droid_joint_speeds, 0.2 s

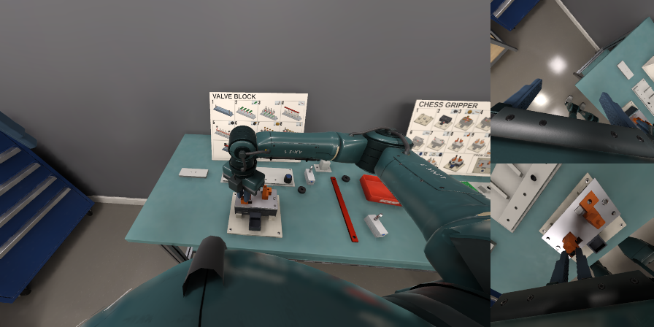R joints 74 27 -84 108 -105 93 -54, 397 -60 961, 0 0 -100, -73 -69 0, 15. L joints -3 119 17 111 -69 81 -133, 403 400 1210, 24 8 -97, 34 -94 0, 110. Torso joints 465. Base. Head -10 45. Camera 109 -14 1396, 70 -12 -71, -17 -98 0

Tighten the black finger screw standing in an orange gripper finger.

[0.13, 0.05, -0.15, 0.03, 0.08, -0.13, -2.09, 0.87, 0.00, 0.00, 0.00, 0.00, 0.00, 0.00, 0.00, 0.00, 0.000, 0.000, 0.000, 0.00, 0.00, 0.00]
